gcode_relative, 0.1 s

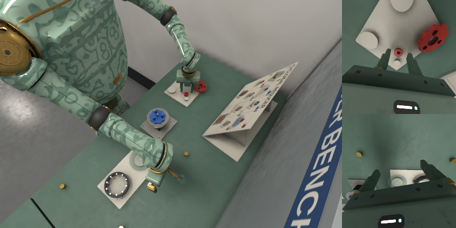R 473 -260 113, 0 0 -100, 0 -100 0, 110. L 393 208 42, 0 0 -100, 95 31 0, 44. Base. Camera 582 -405 806, -22 49 -84, 91 41 -1

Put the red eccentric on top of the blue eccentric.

T2 G91 G1 X-0.7 Y0.0 Z-3.7 A0.0 B0.0 C-1.4 S43.9
